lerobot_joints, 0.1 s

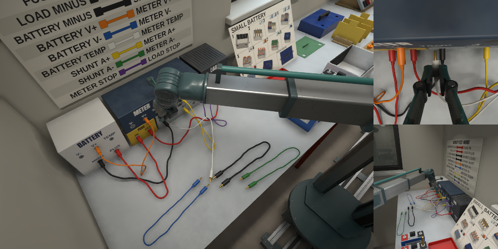R joints 48 92 176 176 -14 -76 43, 593 -689 124, 0 -37 -93, -100 -1 0, 11. Torso joints 680. Base. Camera 789 -233 700, -33 -51 -80, -79 61 -6
{"j1.pos": 48.1, "j2.pos": 91.8, "j3.pos": 176.1, "j4.pos": 176.1, "j5.pos": -14.5, "j6.pos": -75.6, "j7.pos": 42.9, "grip.pos": 11, "t1.pos": 680.0, "forward.pos": 0.0, "left.pos": 0.0, "turn_left.pos": 0.0}

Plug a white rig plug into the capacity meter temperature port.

{"j1.pos": 48.6, "j2.pos": 91.9, "j3.pos": 179.1, "j4.pos": 179.1, "j5.pos": -14.4, "j6.pos": -75.7, "j7.pos": 42.5, "grip.pos": 0, "t1.pos": 680.0, "forward.pos": 0.0, "left.pos": 0.0, "turn_left.pos": 0.0}
